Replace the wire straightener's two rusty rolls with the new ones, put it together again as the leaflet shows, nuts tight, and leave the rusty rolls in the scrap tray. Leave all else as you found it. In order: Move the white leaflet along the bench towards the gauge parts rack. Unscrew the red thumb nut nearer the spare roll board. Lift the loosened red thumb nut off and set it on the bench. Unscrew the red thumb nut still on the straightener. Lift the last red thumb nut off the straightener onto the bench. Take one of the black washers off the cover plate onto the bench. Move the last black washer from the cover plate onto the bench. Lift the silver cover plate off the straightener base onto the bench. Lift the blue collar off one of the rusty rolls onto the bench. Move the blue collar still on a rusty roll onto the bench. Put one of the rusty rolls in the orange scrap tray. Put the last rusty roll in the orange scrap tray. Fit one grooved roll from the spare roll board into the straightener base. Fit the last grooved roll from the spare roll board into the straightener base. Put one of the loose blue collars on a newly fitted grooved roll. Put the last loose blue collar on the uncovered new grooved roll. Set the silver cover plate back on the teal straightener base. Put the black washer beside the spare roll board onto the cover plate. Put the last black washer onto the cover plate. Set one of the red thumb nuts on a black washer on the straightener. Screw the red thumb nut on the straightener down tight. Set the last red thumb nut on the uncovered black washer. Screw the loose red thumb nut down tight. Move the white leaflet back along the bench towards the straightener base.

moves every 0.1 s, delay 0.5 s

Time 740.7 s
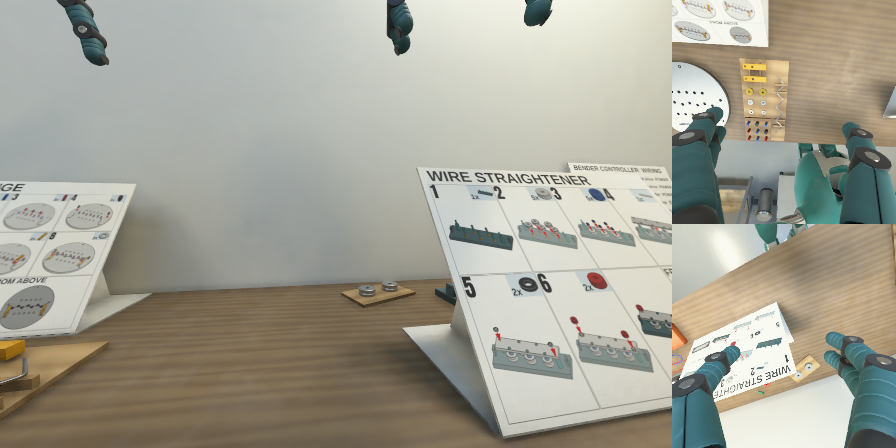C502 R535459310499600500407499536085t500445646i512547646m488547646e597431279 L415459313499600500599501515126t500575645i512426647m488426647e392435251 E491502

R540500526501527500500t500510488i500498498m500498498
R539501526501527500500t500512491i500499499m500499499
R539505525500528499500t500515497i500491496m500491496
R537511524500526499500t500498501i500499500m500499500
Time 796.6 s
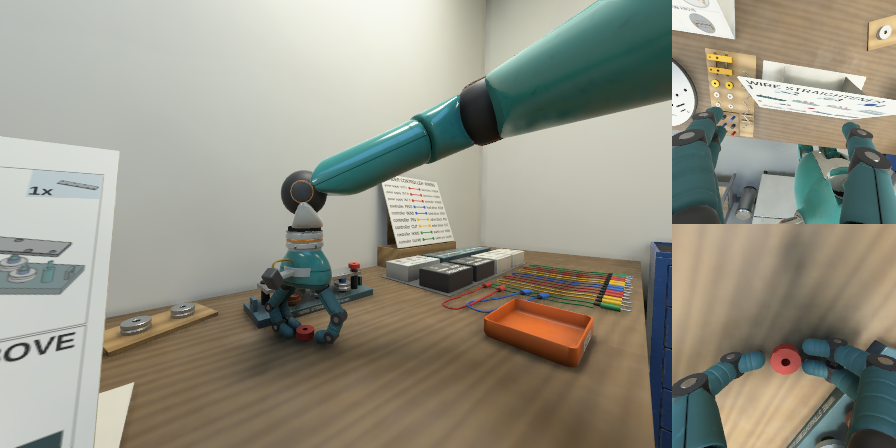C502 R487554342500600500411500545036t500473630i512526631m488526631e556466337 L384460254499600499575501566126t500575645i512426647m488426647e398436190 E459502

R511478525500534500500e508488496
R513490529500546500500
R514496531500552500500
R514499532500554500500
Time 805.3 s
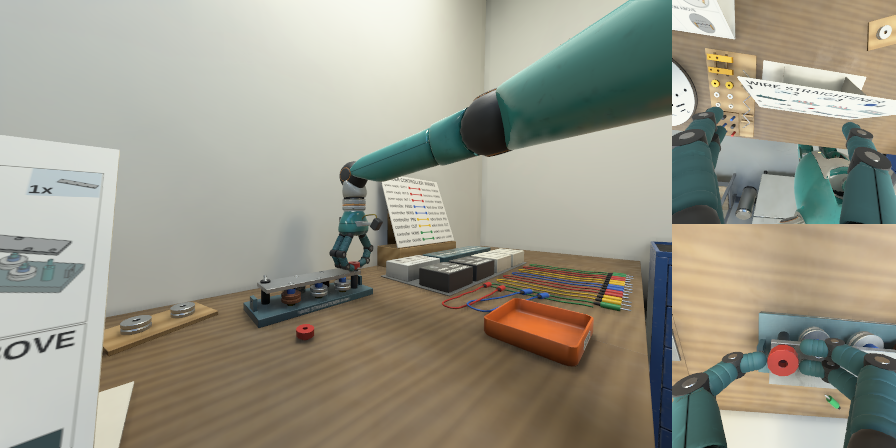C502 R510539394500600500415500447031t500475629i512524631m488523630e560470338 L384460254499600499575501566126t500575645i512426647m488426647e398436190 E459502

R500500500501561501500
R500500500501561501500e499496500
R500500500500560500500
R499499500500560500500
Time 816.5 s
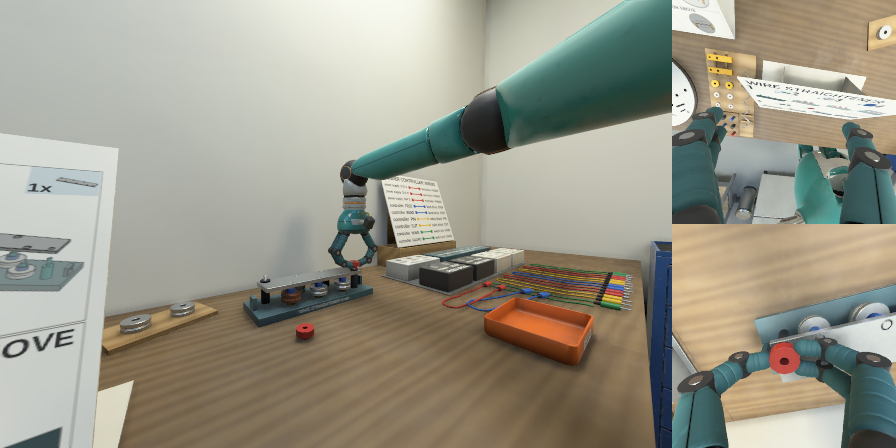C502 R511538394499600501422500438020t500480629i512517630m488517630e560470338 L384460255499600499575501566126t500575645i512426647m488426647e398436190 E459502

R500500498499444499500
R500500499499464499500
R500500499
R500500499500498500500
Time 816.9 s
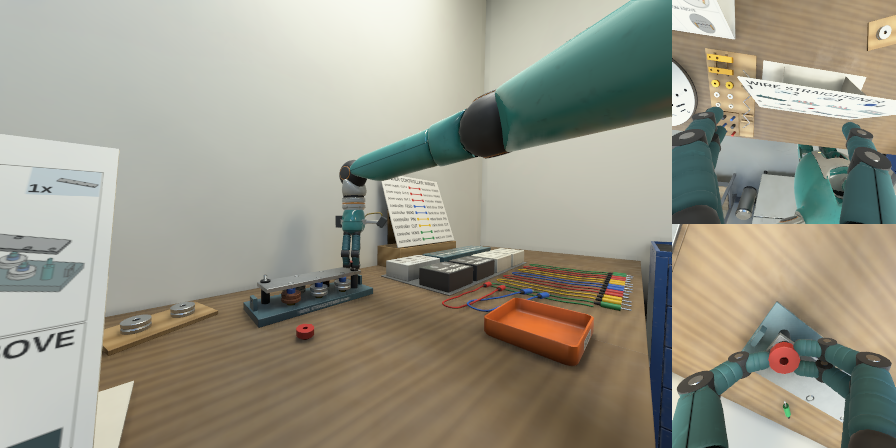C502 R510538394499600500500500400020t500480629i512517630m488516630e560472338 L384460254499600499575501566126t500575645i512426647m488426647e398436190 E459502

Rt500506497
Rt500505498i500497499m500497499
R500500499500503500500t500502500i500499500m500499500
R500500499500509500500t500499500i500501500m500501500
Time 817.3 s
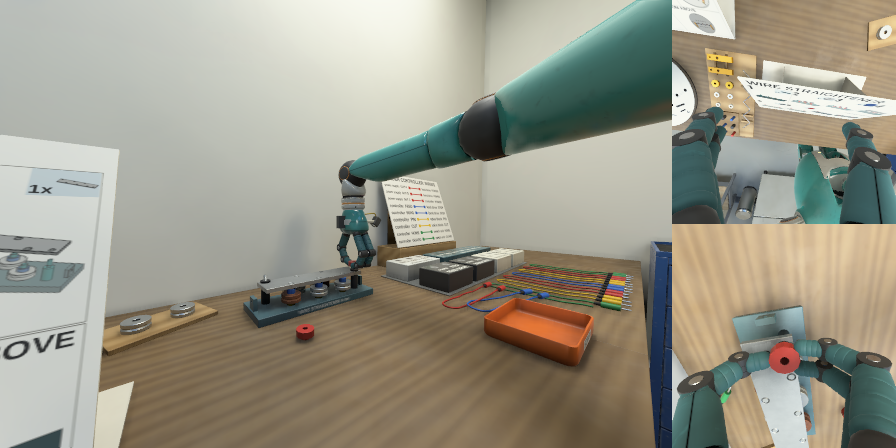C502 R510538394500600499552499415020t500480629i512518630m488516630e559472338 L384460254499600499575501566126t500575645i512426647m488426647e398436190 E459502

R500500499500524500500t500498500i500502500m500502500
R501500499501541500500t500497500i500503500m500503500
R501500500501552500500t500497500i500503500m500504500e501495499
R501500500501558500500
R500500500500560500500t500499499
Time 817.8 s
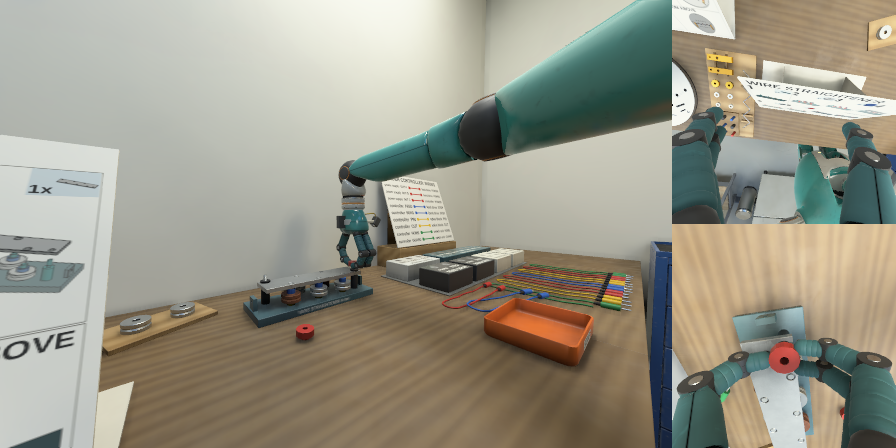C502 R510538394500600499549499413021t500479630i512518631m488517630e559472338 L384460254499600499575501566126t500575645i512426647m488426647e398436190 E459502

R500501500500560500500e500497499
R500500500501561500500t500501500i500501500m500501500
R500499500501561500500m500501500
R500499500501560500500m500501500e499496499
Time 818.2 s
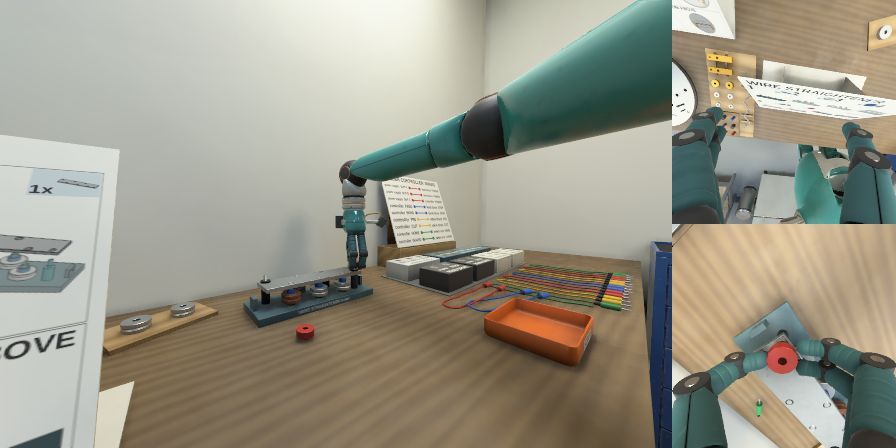C502 R510538394500600500478500403029t500475630i512521631m488521630e560471338 L384460254499600499575501566126t500575645i512426647m488426647e398436189 E459502

R500500500501560501500
R500500500501560501500m500501500
R500501499500561500500e498497500
R500500500500561500500
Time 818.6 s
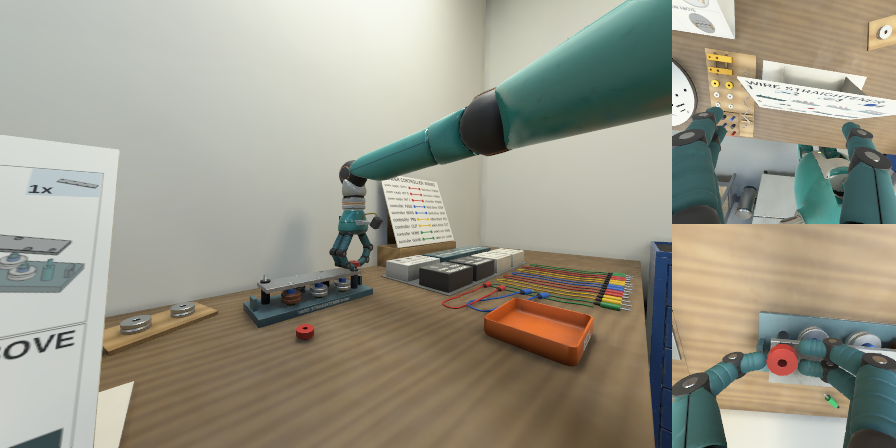C502 R511538394500600500410500457030t500475629i512522631m488522630e560470338 L384460255499600499575501566126t500575645i512426647m488426647e398436190 E459502

R499500500500560500500
R500500500501560500500e498496499
R500500500501560500500
R500499500501561501500
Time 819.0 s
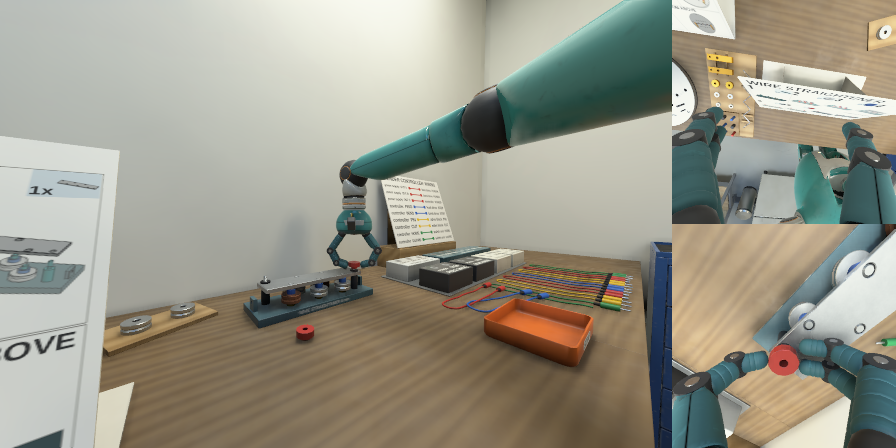C502 R511538394500600501406499533030t500476629i512523631m488523630e559469338 L384460254499600499575501566126t500575645i512426647m488426647e398436190 E459502

R500501500500561500500e497496499
R500500500500560500500
R499499500501560500500
R501500500501561500500
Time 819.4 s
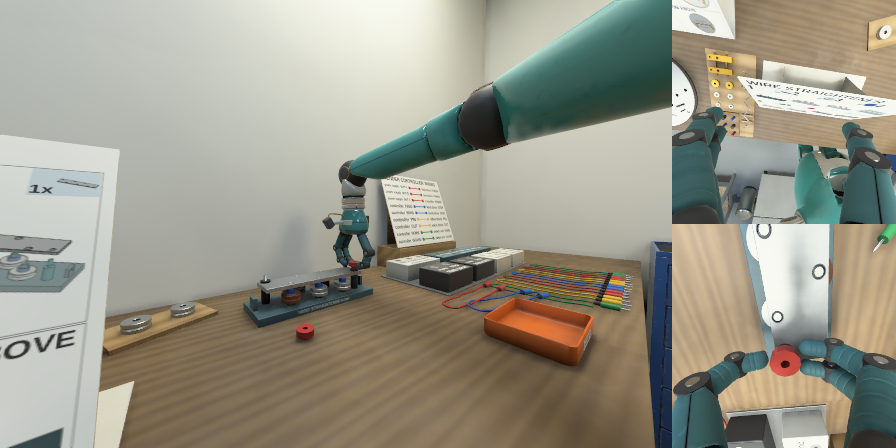C502 R510538394501600501467500594030t500476629i512523631m488523630e558467337 L384460254499600499575501566126t500575645i512426647m488426647e398436190 E459502

R501501500501560500500e497495499
R500500500500560500500
R499499500501560500500
R500501500501561500500
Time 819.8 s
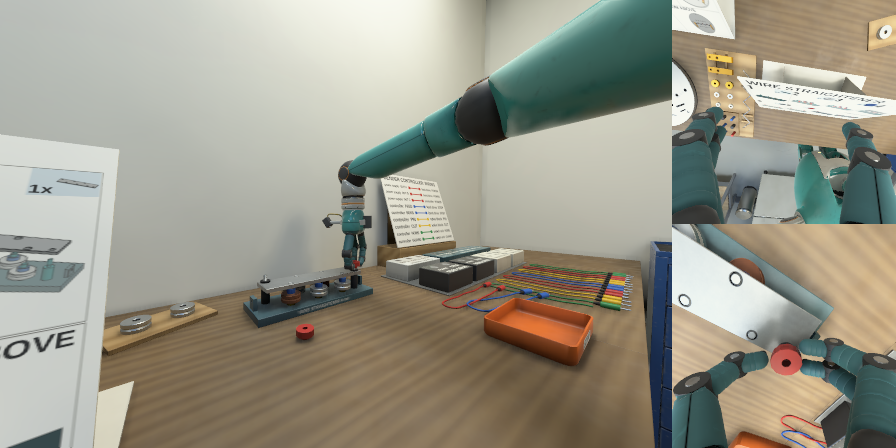C502 R510538394500600500553500585030t500476629i512523631m488523630e557466337 L384460255499600499575501566126t500575645i512426647m488426647e398436190 E459502

R500500501501557500500e498495499
R500500500500535500500
R500500500500513500500
R500499500
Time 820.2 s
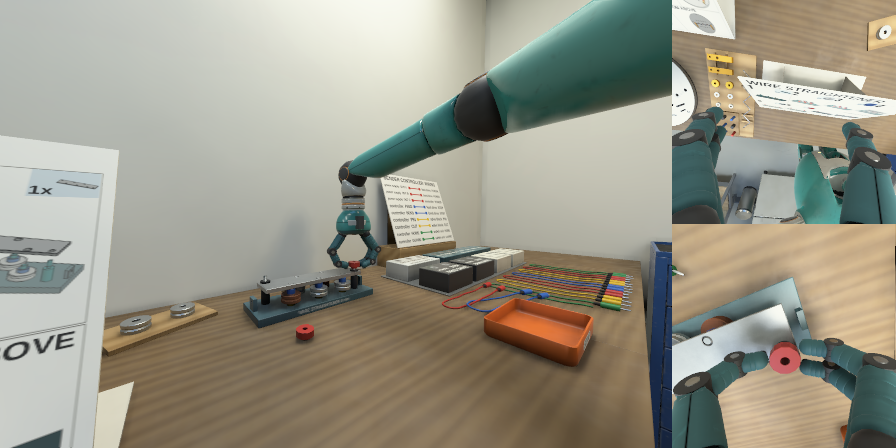C502 R510538394501600500600499500030t500476629i512523631m488523630e556465337 L384460254499600499575501566126t500575645i512426647m488426647e398436190 E459502

hold
R500500500500499500500t500504500i500495500m500496500
R500500500500498500500t500505500m500495500
R500500500500497500500i500495500
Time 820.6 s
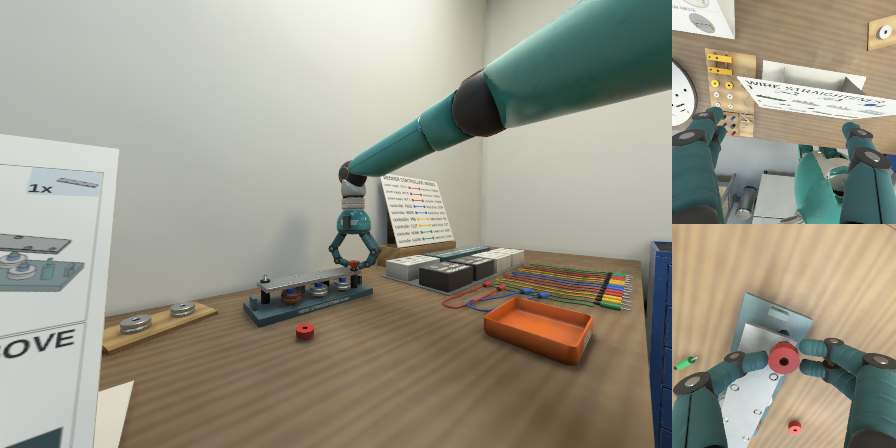C502 R510538394500600500585500448030t500476629i512523631m488523630e556463337 L384460255499600499575501566126t500575645i512426647m488426647e398436190 E459502

R500500500500496500500t500500499i500499499m500500499
R500500500500492500500t500502498i500497498m500499499
R500500499499477500500t500505497i500494497m500497498
R500500499499460500500t500506497i500494497m500496498
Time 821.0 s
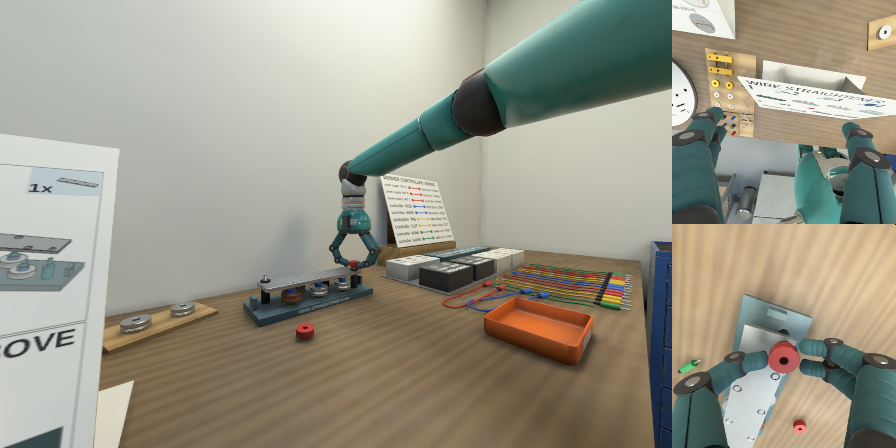C502 R510538394500600500586500448026t500478629i512521631m488521630e556463337 L384460254499600499575501566126t500575645i512426647m488426647e398436190 E459502

R500500500500449500500t500505498i500495498m500497499e502502500
R500500500500443500500t500505498i500494498
R500500499500440500500t500506498m500497500
R500500499499439500500i500493497m500496499e502502500
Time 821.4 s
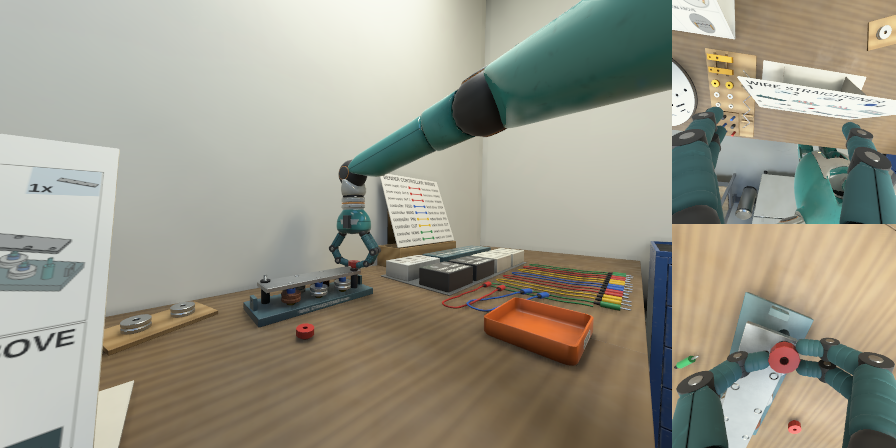C502 R510538394500600499593500465022t500479629i512519631m488518629e556464337 L384460254499600499575501566126t500575645i512426647m488426647e398436190 E459502

R500500500499439500500
R499500500499440500500t500506497i500492497m500495498
R499500500500440500500
R499500500500439500500e503501500
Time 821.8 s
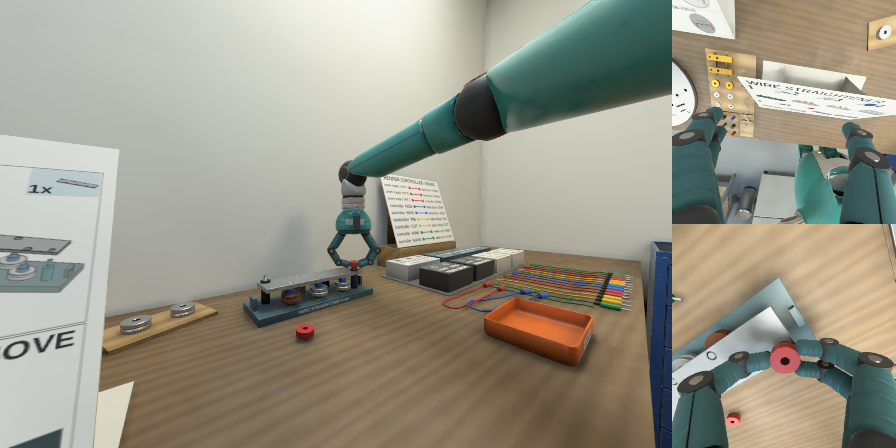C502 R510538394501600500594500533020t500480628i512519630m488517629e557466337 L384460254499600499575501566126t500575645i512426647m488426647e398436190 E459502

R499500499499439500500
R499500499499439500500
R498500499499440500500e500502500
R498500499499440500500
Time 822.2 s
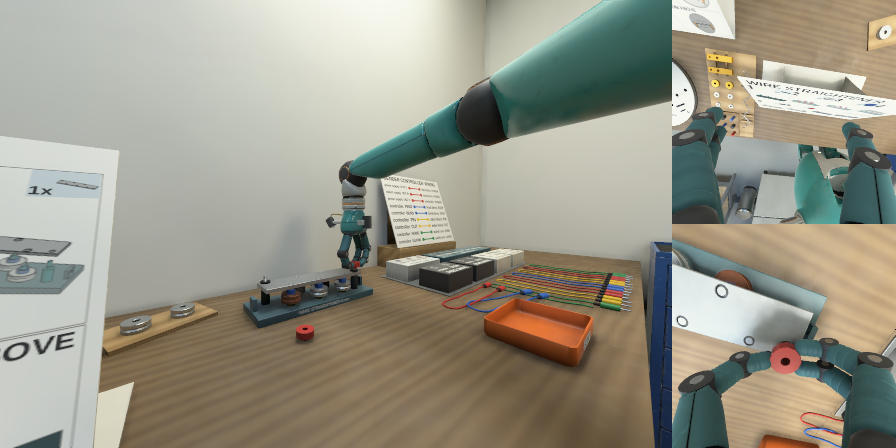C502 R511538394501600500533500594020t500481629i512518630m488517629e558467337 L384460254499600499575501566126t500575645i512426647m488426647e398436190 E459502

R498500499500439500500
R498500498500439500500
R498500498499439499500e499501500
R498500498499439499500
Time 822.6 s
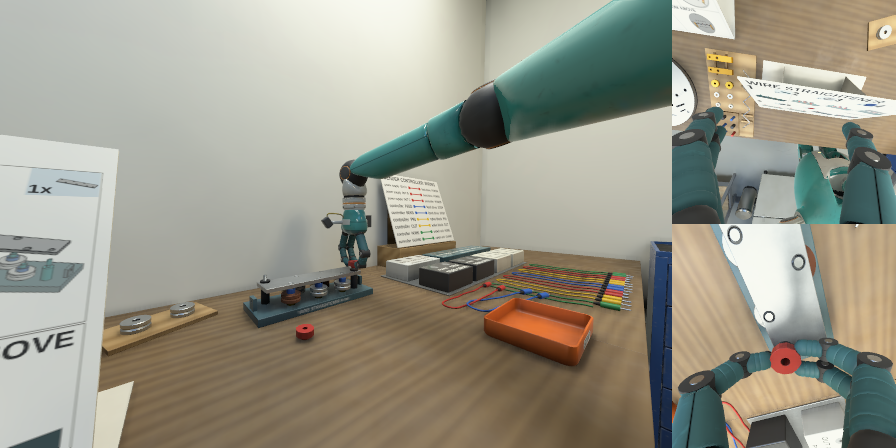C502 R511538394500600501446499584019t500481629i512518630m488517629e559468337 L384460255499600499575501566126t500575645i512426647m488426647e398436190 E459502

R499500498499439500500
R499500498499439500500e501501499
R499500498500440500500
R499500498500440500500
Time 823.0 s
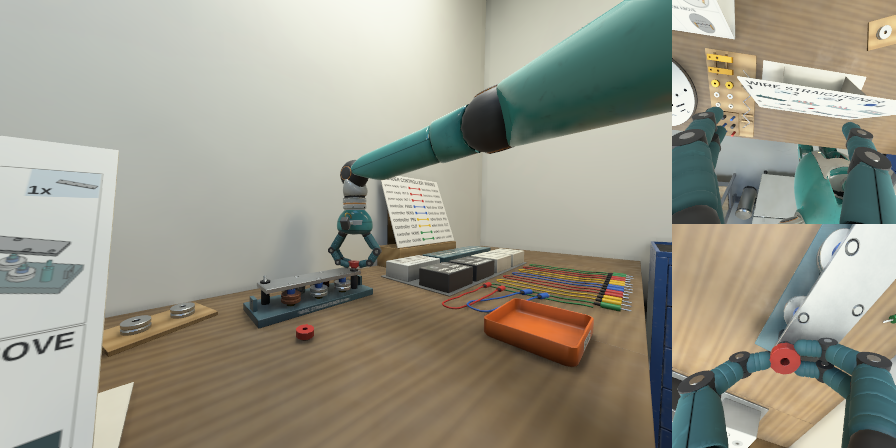C502 R511538394499600501401499511019t500481629i512517630m488517629e560469338 L384460255499600499575501566126t500575645i512426647m488426647e398436189 E459502

R499500498500439499500
R500500498500439499500t500507497i500495498e499500501
R500500499499439500500
R500500499499444500500
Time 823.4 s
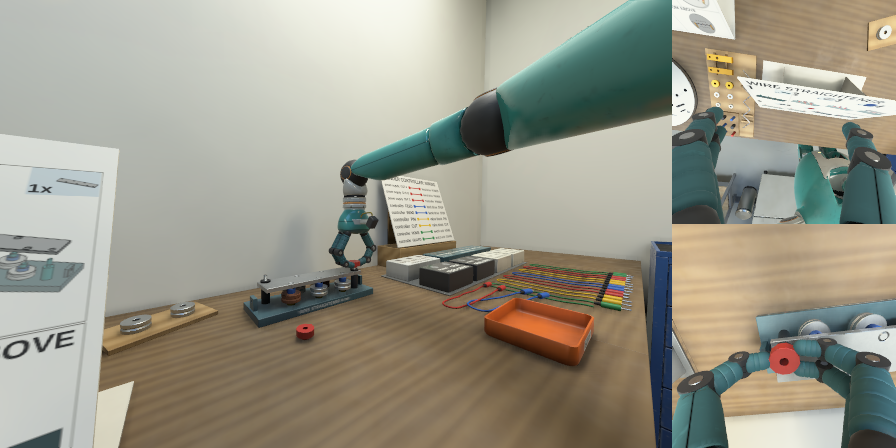C502 R511538394499600500430499429019t500480629i512517630m488516629e560470338 L384460254499600499575501566126t500575645i512426647m488426647e398436189 E459502

R500500499500465500500
R500500499500487500500
hold
hold
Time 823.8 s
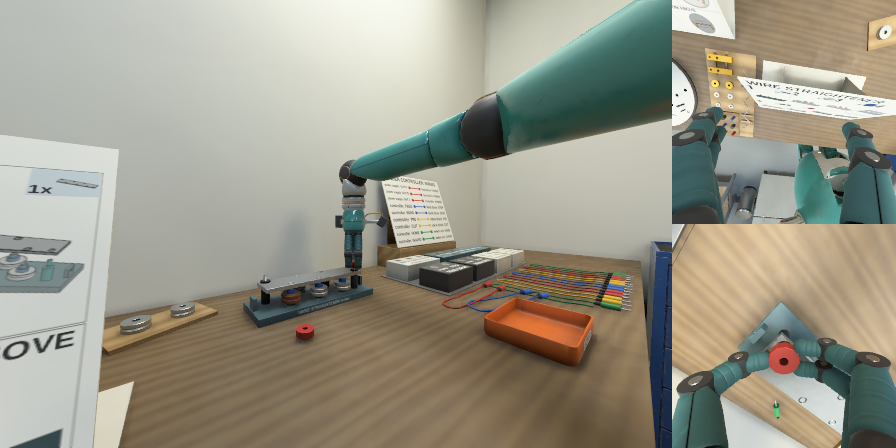C502 R510538394500600500512500401019t500480629i512517630m488516629e559471338 L384460255499600499575501566126t500575645i512426647m488426647e398436190 E459502

R500500499500503500500t500505498i500496499m500498499
R500500499500506500500t500502500i500499500m500499500
R500500499500509500500t500499500i500501500m500501500
R500500499500515500500t500498500i500502500m500502500
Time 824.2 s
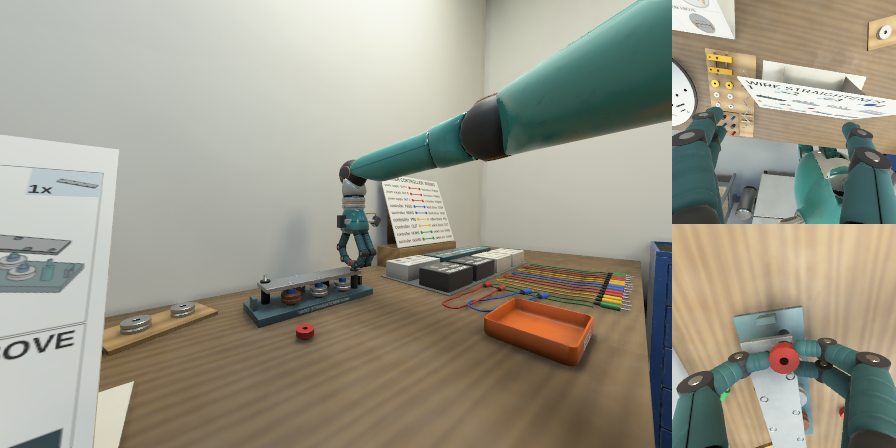C502 R510538394500600499552500415019t500480629i512517630m488516629e560472338 L384460254499600499575501566126t500575645i512426647m488426647e398436190 E459502

R500500499500533500500t500497500i500503500m500503500e499496500
R500500500501551499500t500497500i500503500m500504500
R500500500501559500500
R501501500501560500500t500499499
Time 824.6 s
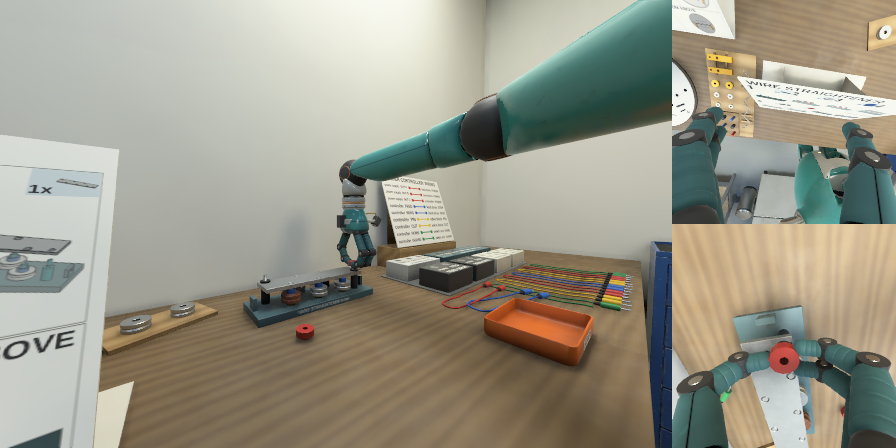C502 R510537394499600499546500411021t500479629i512518631m488516629e560472338 L384460254499600499575501566126t500575645i512426647m488426647e398436190 E459502

R501500500500560500500e500496499
R500499500500560500500t500501500i500501500
R500500500501561500500m500501501
R500500500501561500500e500496499
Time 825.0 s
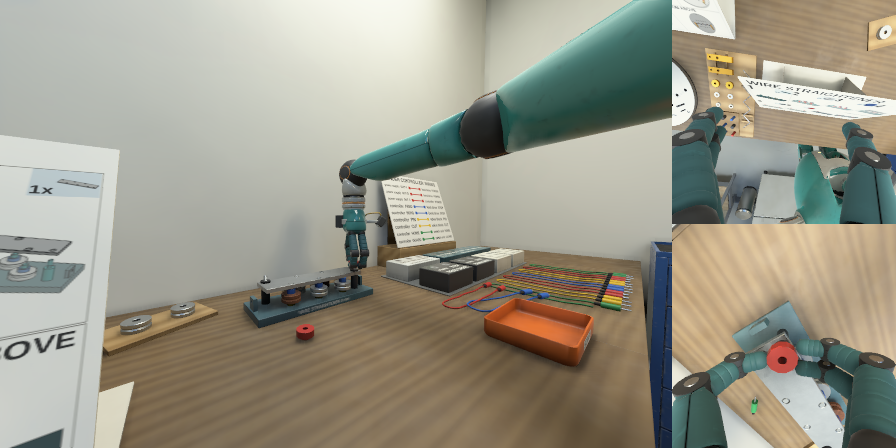C502 R510538394500600500494500400028t500475629i512521631m488520629e560471338 L384460254499600499575501566126t500575645i512426647m488426647e398436190 E459502

R500500500501560500500m500502501
R499499500501560501500
R500501500500561501500e499496500
R500500500500561500500
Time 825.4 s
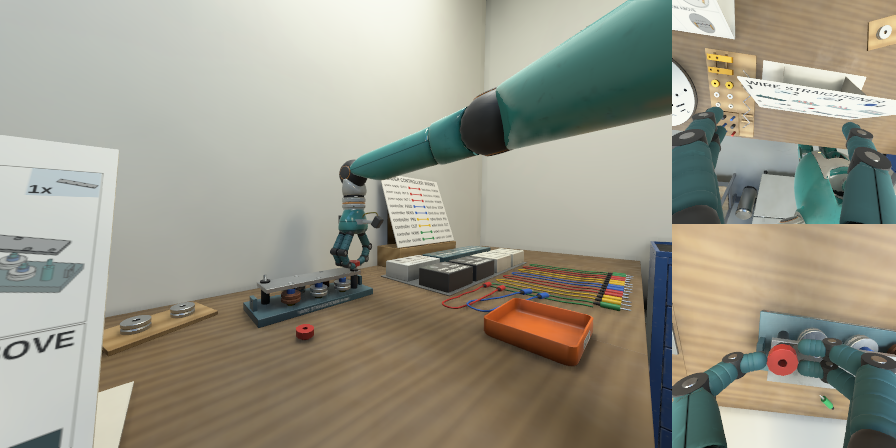C502 R511537394500600500418500442029t500475629i512522631m488521629e560470338 L384460255499600499575501566126t500575645i512426647m488426647e398436190 E459502

R500499500501560500500
R500499500501560500500
R500500500500560500500e497496498
R499501500500560500500
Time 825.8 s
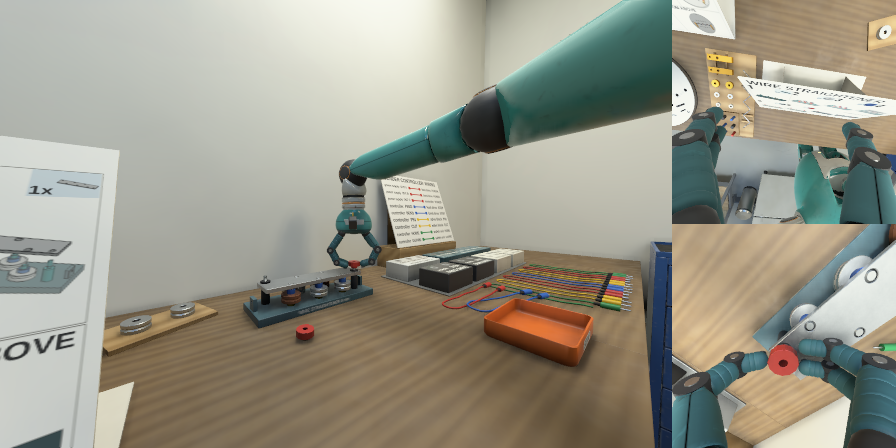C502 R510538394500600500408499539029t500476629i512522631m488522630e559468338 L384460255499600499575501566126t500575645i512426647m488426647e398436190 E459502

R499500500501561500500
R501502499501561500500e499497500
R501500500501560500500
R500499500501556500500
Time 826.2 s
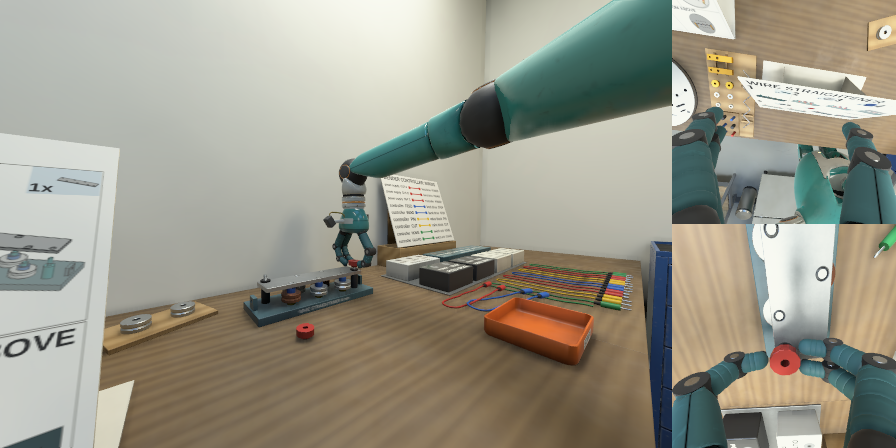C502 R510538394500600500473500596030t500476629i512522631m488523630e558467338 L384460254499600499575501566126t500575645i512426647m488426647e398436190 E459502

R500500500500536500500
hold
hold
hold
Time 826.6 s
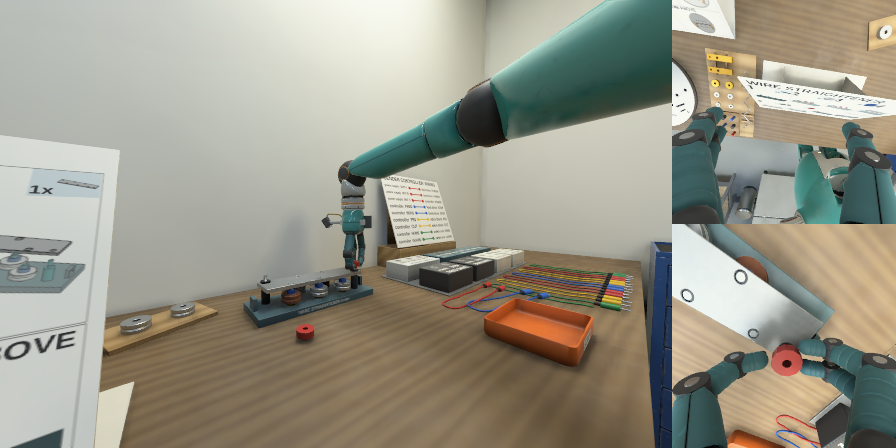C502 R510538394501600500549499587030t500476629i512522631m488523630e558466337 L384460254499600499575501566126t500575645i512426647m488426647e398436190 E459502

R500500500500499500500t500506500i500495499m500495500
R500500500500498500500
R500500500500496500500m500495500
R500500500500493500500t500499500i500499500m500500499
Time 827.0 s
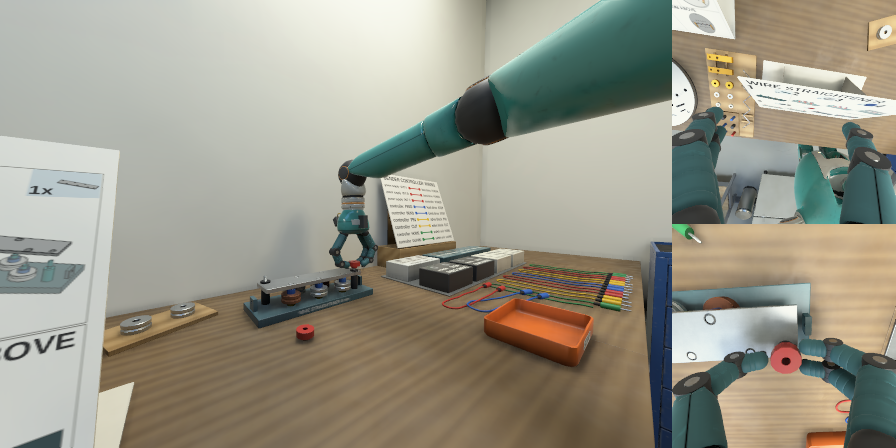C502 R510538394501600500581500559030t500476629i512522631m488523630e557466337 L384460254499600499575501566126t500575645i512426647m488426647e398436190 E459502

R500500500500491500500t500502498i500497498m500498498
R500500500500486500500t500505496i500494497m500495497e499497500
R500500500500469500500t500506497
R499499500500451500500t500507497i500494498m500494498
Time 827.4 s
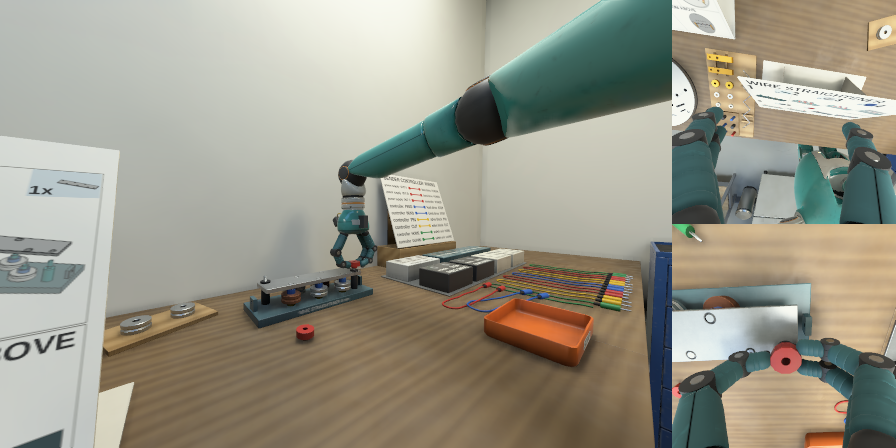C502 R510538394501600500579500561022t500480630i512519631m488519631e557466337 L384460254499600499575501566126t500575645i512426647m488426647e398436190 E459502

R499499500499442500500
R499499500499439500500i500494498e501502500
R499499500499439500500
R499499500499439500500
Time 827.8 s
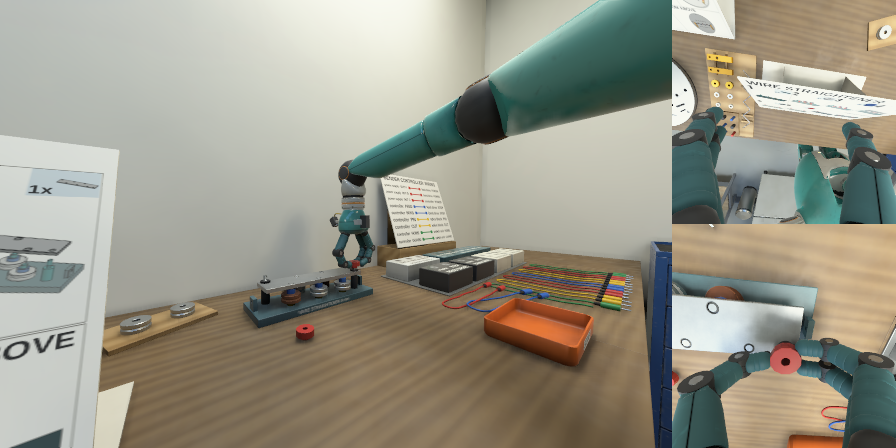C502 R510538394501600500560499580021t500480628i512518630m488519630e557466337 L384460255499600499575501566126t500575645i512426647m488426647e398436190 E459502

R499500499499440500500e501502500
R498500499500440500500
R498499499500439500500
R498499499499439500500
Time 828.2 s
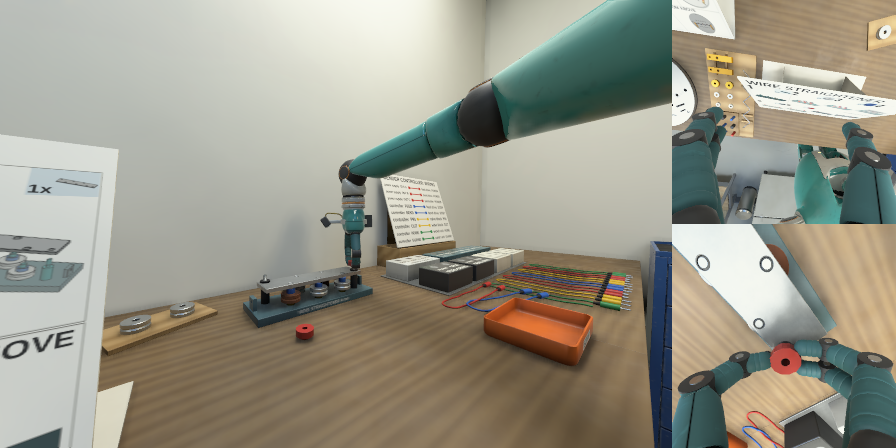C502 R511537394500600500476500597021t500481629i512518630m488519630e558467337 L384460254499600499575501566126t500575645i512426647m488426647e398436190 E459502

R498500499499439500500e499501500
R498500499499439500500
R498499498499439499500
R498500498499440499500
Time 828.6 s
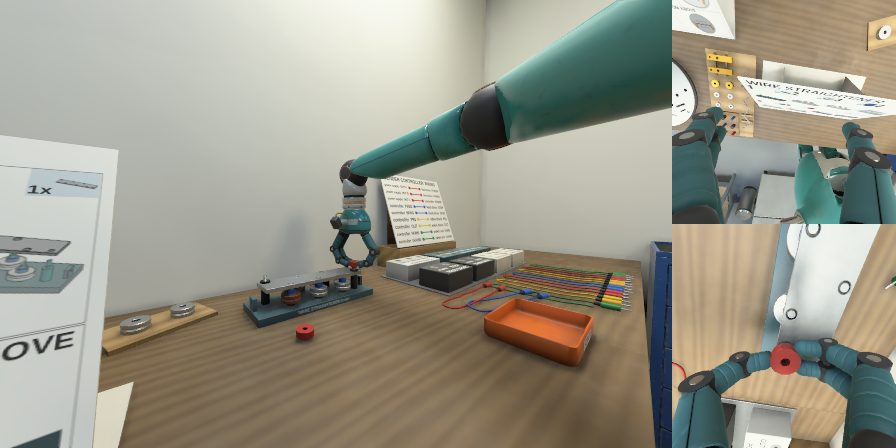C502 R511538394500600501409499542020t500481629i512518630m488519630e560469338 L384460254499600499575501566126t500575645i512426647m488426647e398436190 E459502

R498500498500440500500e500500501
R499500498500439500500
R499499498499439500500
R499499498499439500500
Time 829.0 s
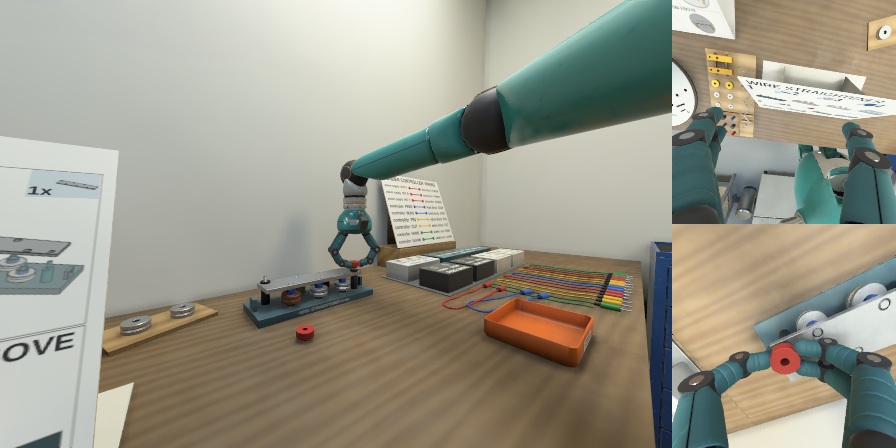C502 R511538394499600500411500455020t500480629i512517630m488518630e559470338 L384460254499600499575501566126t500575645i512426647m488426647e398436189 E459502

R499500498499439499500e499501500
R499499498500444499500
R499499499500465500500
R500499499500487500500
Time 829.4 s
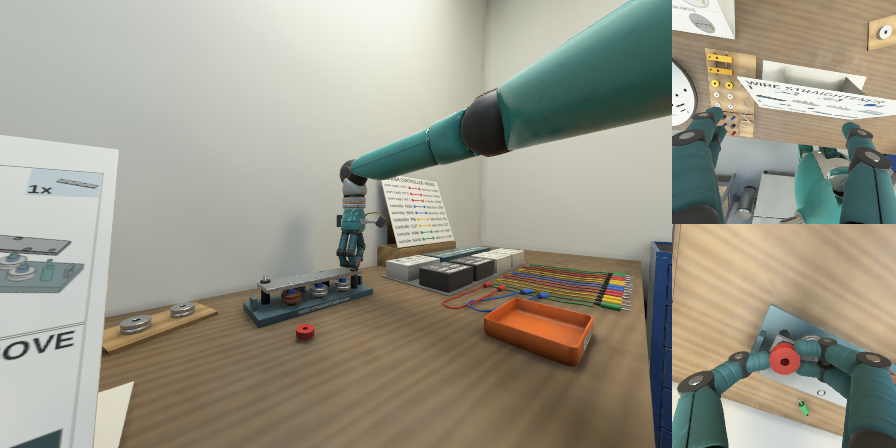C502 R511537394499600500480500402020t500480629i512517630m488518630e560471338 L384460255499600499575501566126t500575645i512426647m488426647e398436190 E459502

hold
hold
hold
R500492499
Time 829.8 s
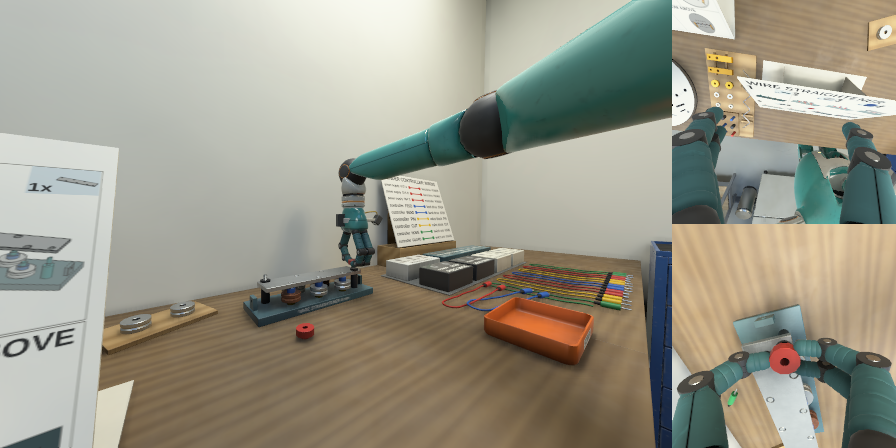C502 R510537394500600500552500414020t500480629i512517630m488518630e560471338 L384460255499600499575501566126t500575645i512426647m488426647e398436190 E459502

R501485498500502500500
R505485490500509500500
R510490481500520500500
R516495471500533500500e536486491
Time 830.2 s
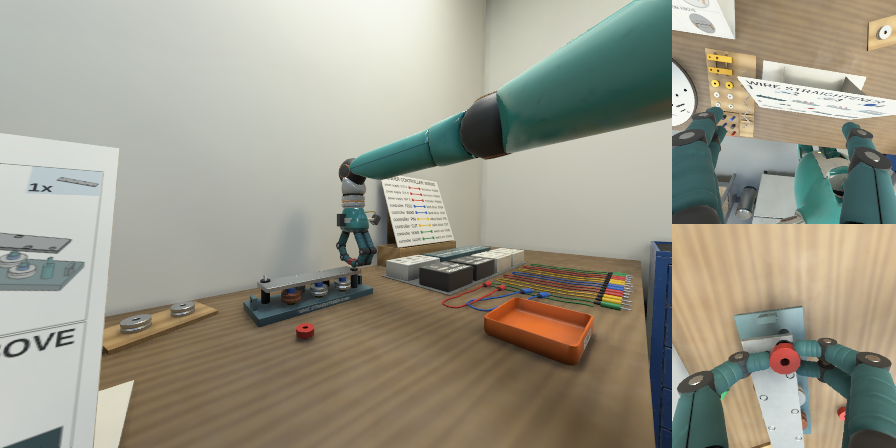C502 R510536394500600500553500415020t500480629i512517630m488518630e560471338 L384460255499600499575501566126t500575645i512426647m488426647e398436190 E459502

R519499462500543501500e542485488
R521506459500546501500e542488486
R520515460500544500500
R515529471499530500500
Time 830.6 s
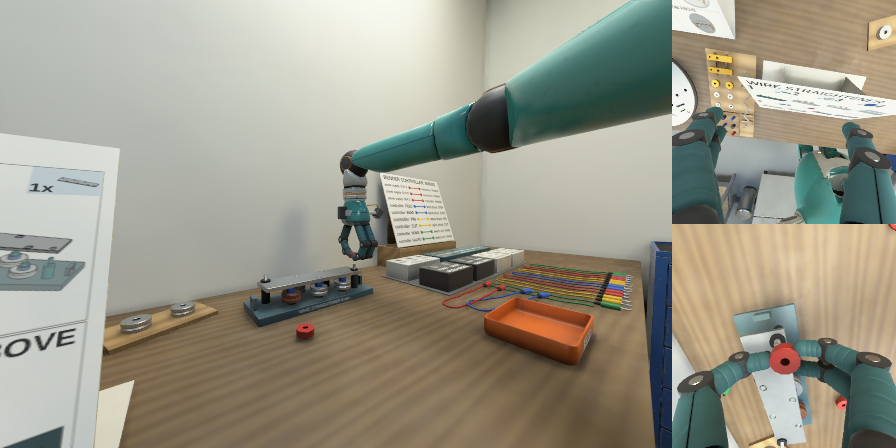C502 R513531388500600500534500406020t500480629i512517630m488518630e565468337 L384460254499600499575501566126t500575645i512426647m488426647e398436190 E459502

R508542484499513500500
R503543494
R501535499
R500523500
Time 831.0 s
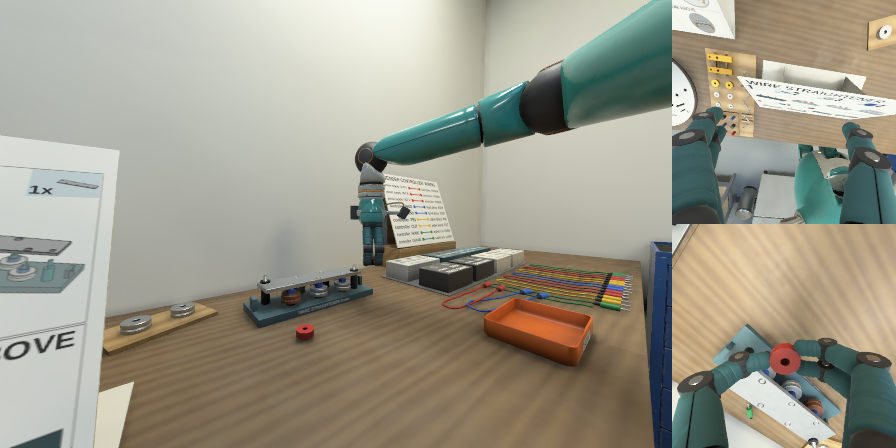C502 R521534373500600501478501403020t500480629i512517630m488518630e582463332 L384460255499600499575501566126t500575645i512426647m488426647e398436190 E459502

R500513500
R500505500
R500502500
hold
